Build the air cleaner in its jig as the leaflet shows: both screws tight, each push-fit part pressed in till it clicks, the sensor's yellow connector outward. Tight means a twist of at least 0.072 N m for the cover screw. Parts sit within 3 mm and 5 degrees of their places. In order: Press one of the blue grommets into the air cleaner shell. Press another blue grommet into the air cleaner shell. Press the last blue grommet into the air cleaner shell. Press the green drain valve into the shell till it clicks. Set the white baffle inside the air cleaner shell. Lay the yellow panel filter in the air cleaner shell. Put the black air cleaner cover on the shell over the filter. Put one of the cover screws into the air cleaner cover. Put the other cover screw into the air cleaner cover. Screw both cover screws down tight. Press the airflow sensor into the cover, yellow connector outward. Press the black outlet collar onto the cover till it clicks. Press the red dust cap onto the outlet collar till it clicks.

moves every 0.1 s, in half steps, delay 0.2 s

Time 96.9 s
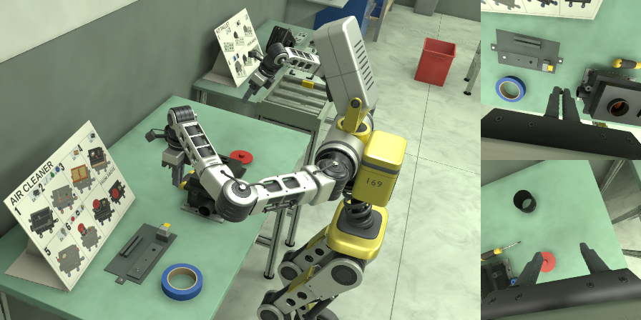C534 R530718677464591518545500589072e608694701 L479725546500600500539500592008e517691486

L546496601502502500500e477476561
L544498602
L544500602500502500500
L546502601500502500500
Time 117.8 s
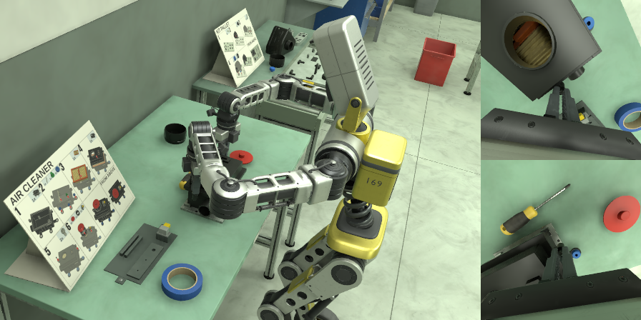C534 R510748613499600499566501575008e559699667 L491747562500600500518500402007e513696494

R500500500502610500500 L505500503500610498500
R500500500500608500500 L503500504500610498500
R500500500500608500500 L503500504500610498500
R500500500500584500500 L502500502500586500500
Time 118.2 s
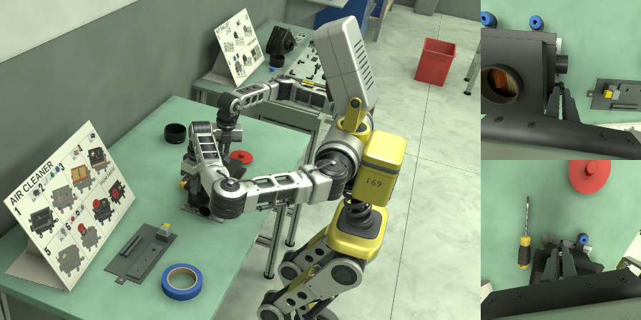C534 R510748613499600500600501503008e559700667 L491747563499600500441499419007e513696494

R500500500500542500500 L502500502500542500500
hold
hold
R500500500500500500510 L502500502500500500510
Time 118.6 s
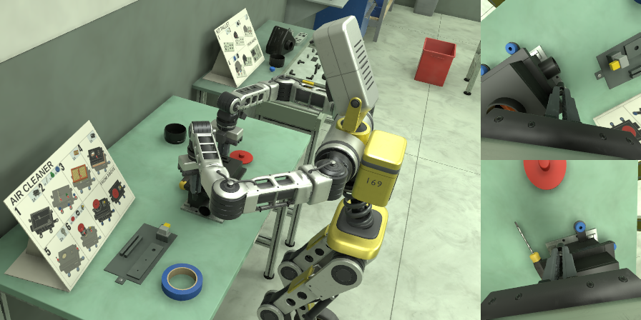C534 R510748613499600500590500456008e559701667 L491747563499600500410499457007e513696494

R500500500500500500506 L502500502500500500507
hold
hold
R500500500500492500500 L500500500500492500500
